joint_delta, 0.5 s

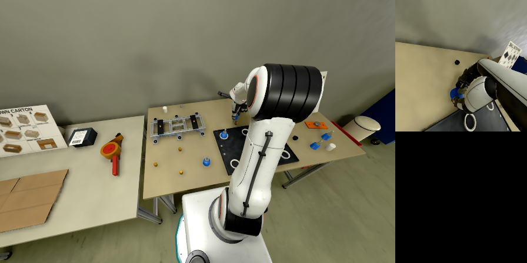R joints 20 17 112 -51 25 57, 627 -246 89, 1 0 -100, 70 -72 0, 30, tips 21 40 176, 33 90 178, 8 91 177, -14 58 84, -30 58 76. Torso joints 514. Base. Camera 17 141 725, 62 -12 -78, -19 -98 0

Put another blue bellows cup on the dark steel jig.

R580421623447460568485t501521494i498489496m500490496r499503496l500501496 B500500500
